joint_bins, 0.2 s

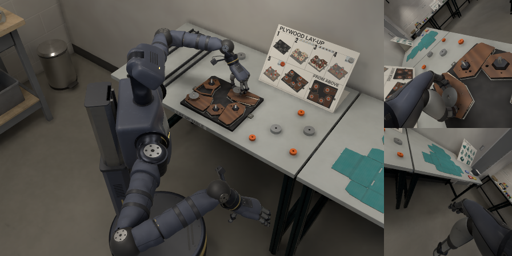R joints 82 107 -67 131 -94 66 -153, 381 -419 155, 0 0 -100, 100 0 0, 96, tips 15 -12 123, 21 106 124, 4 106 125, -13 107 122, -28 104 102. L joints 84 82 -87 103 112 -57 -41, 479 362 54, -1 -1 -100, -59 81 0, 42, tips 15 -16 124, 24 -73 125, 6 -73 125, -10 -42 57, -22 -42 51. Torso joints 624. Base. Camera 182 -1124 1351, 3 69 -72, 100 -8 -4

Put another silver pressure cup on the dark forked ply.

128 128 128 128 128 128 128 255 128 128 128 128 128 128 128 128 128 128 128 128 128 128 128 125 128 127 128 128 131 127 74 127 128 128 128 128 128 128 128 128 128 127 127 128 128 128 128 128 128 128
